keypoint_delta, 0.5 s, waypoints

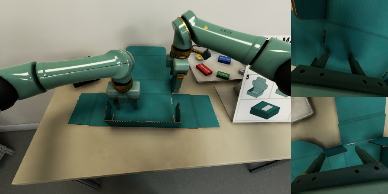R 120 383 411, 0 100 -1, 0 -1 -100, 96. L -75 442 320, 0 100 0, 100 0 -1, 60. Base. Head 0 50. Camera 456, 0 77 64, 100 0 0

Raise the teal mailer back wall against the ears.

R499478474501508478501491487 L499513501505499499496499498 B500500500
